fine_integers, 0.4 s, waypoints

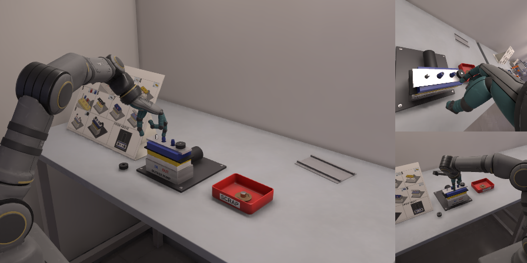R 526 153 1007, 0 0 -100, 72 -70 -1, 33, tips 13 8 104, 13 71 106, 5 37 62. Base. Camera -79 -747 1459, 60 70 -38, 76 -65 0
52623,15278,100739,-28882,-12227,12,3308,1280,846,10434,1258,7139,10553,532,3689,6222,0,0,0

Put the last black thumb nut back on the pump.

50245,25360,98525,-24822,-19246,44,2449,1318,1660,10383,1311,6226,10504,530,3691,6179,-18,64,0
